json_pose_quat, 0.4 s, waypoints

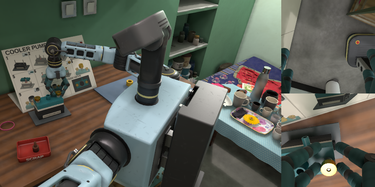R 580 -208 114, 0 0 -100, -59 -80 0, 19, tips 18 -17 131, 19 18 131, -19 21 131, -19 -19 131. L 337 472 221, 0 0 -100, 0 -100 0, 112, tips 19 66 131, 19 -66 131, -19 -66 131, -19 66 131. Base. Camera -160 576 811, 32 -78 -55, -89 -44 11
{"right": {"position": [0.580, -0.208, 0.114], "rotation": [0.001, 0.950, -0.313, 0.000], "gripper": 0.019, "thumb": [0.018, -0.017, 0.131], "index": [0.019, 0.018, 0.131], "middle": [-0.019, 0.021, 0.131], "ring": [-0.019, -0.019, 0.131]}, "left": {"position": [0.337, 0.472, 0.221], "rotation": [0.001, 1.000, 0.000, -0.001], "gripper": 0.112, "thumb": [0.019, 0.066, 0.131], "index": [0.019, -0.066, 0.131], "middle": [-0.019, -0.066, 0.131], "ring": [-0.019, 0.066, 0.131]}, "base": [0.000, 0.000, 0.000]}

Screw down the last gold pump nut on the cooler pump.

{"right": {"gripper": 0.005, "thumb": [0.018, -0.009, 0.131], "index": [0.019, 0.011, 0.131], "middle": [-0.019, 0.022, 0.131], "ring": [-0.019, -0.020, 0.131]}}
